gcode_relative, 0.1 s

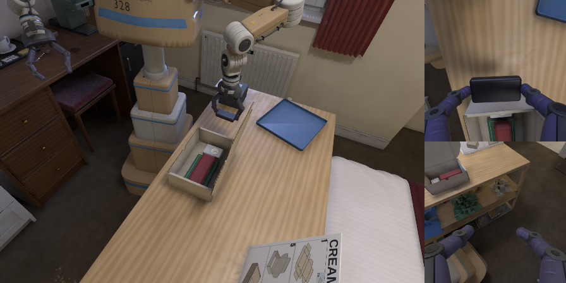R 407 -189 269, 49 50 -71, 68 -73 -4, 67, tips 0 -42 146, 0 41 146. L 291 395 120, 0 1 -100, 30 96 1, 74, tips 0 47 146, 0 -44 147. Base. Camera 1022 420 736, -68 -6 -73, -17 98 7

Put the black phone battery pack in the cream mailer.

T1 G91 G1 X0.0 Y0.0 Z0.0 A0.0 B0.0 C0.0 S67.3
T2 G91 G1 X22.3 Y-4.4 Z-0.5 A0.1 B0.1 C0.6 S59.4
